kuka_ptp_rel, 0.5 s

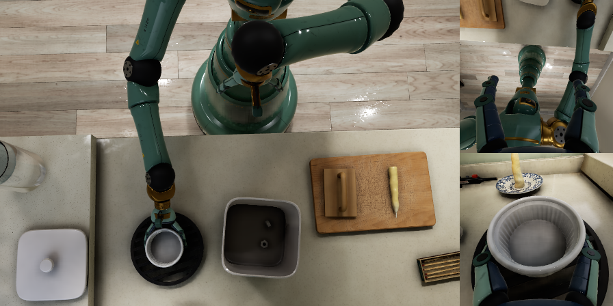R joints 43 29 -36 60 13 -23 122, 616 -250 44, 92 0 -40, 0 -100 0, 80, tips 0 -46 97, 0 45 97. L joints 128 0 -79 60 -62 115 -21, 355 -56 425, 0 0 -100, 0 -100 0, 83, tips 0 50 96, 0 -49 97. Torso joints 455. Camera 577 -104 1125, -16 2 -99, 3 100 1

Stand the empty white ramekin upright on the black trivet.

R: PTP_REL {A1 0.12, A2 -0.03, A3 -0.03, A4 -0.13, A5 0.09, A6 0.03, A7 -0.09}
R: GRIP(83.2)
R: SET_thumb({thumb_x 0.0, thumb_y -52.5, thumb_z 3.5})
R: SET_index({index_x 0.0, index_y 69.4, index_z 26.3})
L: PTP_REL {A1 0.02, A2 0.06, A3 0.03, A4 0.16, A5 0.05, A6 -0.02, A7 0.12}
